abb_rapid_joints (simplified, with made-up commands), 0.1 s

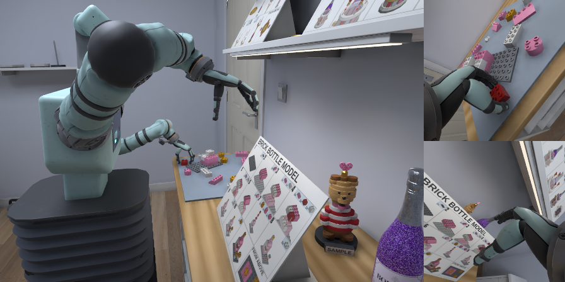R joints 121 87 -81 135 -148 123 -141, 413 -265 383, 16 -27 -95, 93 -27 23, 81, tips 13 -10 103, 18 89 104, 3 89 105. L joints -12 31 16 130 69 -93 24, 341 357 25, 0 0 -100, -98 20 0, 44, tips 13 -11 104, 18 -68 105, 3 -67 106. Torso joints 273. Base. Camera 228 -883 504, 19 94 -29, 98 -20 -2
T_ROB_R: MoveAbsJ [121.3,86.5,-81.0,134.8,-147.9,123.2,-140.8], v10, fine, tool0;
T_ROB_R: g_MoveTo 80.6;
T_ROB_R: Set_thumb [12.7,-10.3,103.3];
T_ROB_R: Set_index [17.8,89.0,104.3];
T_ROB_R: Set_middle [3.4,89.5,105.3];
T_ROB_L: MoveAbsJ [-11.8,31.4,15.8,130.4,69.4,-93.3,23.8], v10, fine, tool0;
T_ROB_L: g_MoveTo 43.8;
T_ROB_L: Set_thumb [12.8,-11.1,104.4];
T_ROB_L: Set_index [17.7,-67.8,105.4];
T_ROB_L: Set_middle [3.1,-67.2,105.6];
Set_torso [272.5];
Set_base [0.0,0.0,0.0];

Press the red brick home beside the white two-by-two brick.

T_ROB_R: Set_thumb [12.6,-10.2,103.3];
T_ROB_L: MoveAbsJ [-11.7,31.3,15.6,130.5,69.1,-93.3,23.9], v10, fine, tool0;
T_ROB_L: Set_thumb [12.8,-11.0,105.0];
T_ROB_L: Set_index [18.0,-68.0,104.8];
T_ROB_L: Set_middle [3.2,-67.2,105.6];
